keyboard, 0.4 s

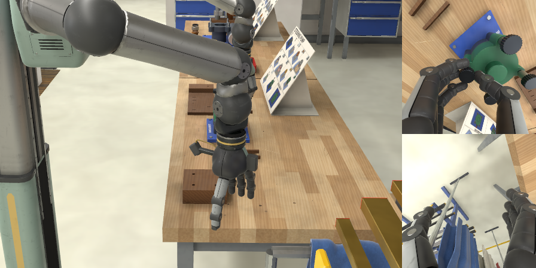R 69 614 994, 1 100 2, 44 -3 90, 122, tips 0 -71 144, 23 69 147, 0 69 147, -23 69 147. L 145 655 1774, 0 100 0, -74 0 67, 21, tips 0 17 144, 23 -8 143, 0 -22 147, -23 -8 143. Base. Camera 806, 1 41 91, 100 -1 0

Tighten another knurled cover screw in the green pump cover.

L> d1 f1 e47 x15 thumb 0 1 1 index 0 -1 0 middle 0 -1 0 ring 0 -1 0
